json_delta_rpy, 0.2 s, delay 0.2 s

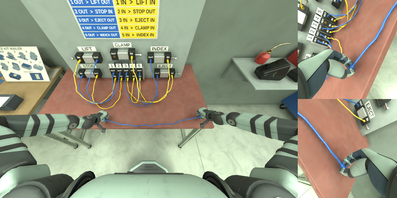R 473 -364 847, 4 -14 -99, 97 23 0, 9, tips 12 26 105, 20 48 105, 5 47 105, -8 34 50. L 447 306 848, 5 14 -99, -96 29 0, 9, tips 12 -27 105, 20 -48 105, 6 -48 105, -8 -34 49. Base. Head 0 54. Camera 128 0 1545, 58 0 -81, 0 -100 0

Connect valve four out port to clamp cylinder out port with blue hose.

{"right": {"grip": 0.00}, "left": {"position": {"x": -0.7, "y": -0.2, "z": 0.0}, "grip": 0.00, "ring": {"ring_x": 0.0, "ring_y": -1.0, "ring_z": -0.6}}}
